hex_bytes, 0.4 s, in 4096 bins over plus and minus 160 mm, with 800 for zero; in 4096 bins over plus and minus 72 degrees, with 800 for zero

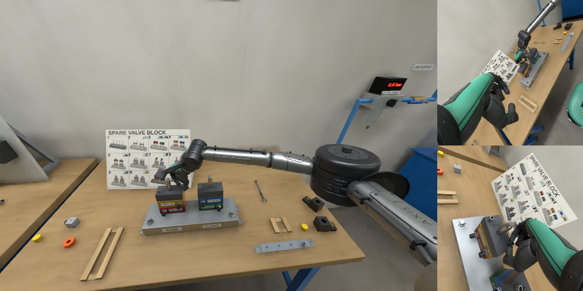R -142 439 418, 2 100 0, -70 2 71, 3, tips 17 34 107, 18 60 109, 6 43 74, -10 40 66, -21 39 59. L -354 153 116, 0 100 0, -40 0 -91, 12, tips 17 -28 106, 17 -67 108, 6 -44 74, -10 -40 66, -21 -39 59. Base. Camera 599, 0 52 85, 100 -1 0

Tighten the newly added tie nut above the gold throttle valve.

8048137FE7F580257EFFE7FE83C7F57FD80F7F7800800800800800800800800800800800800800800800DF0800800800800800800800800800800800800800800800800800800
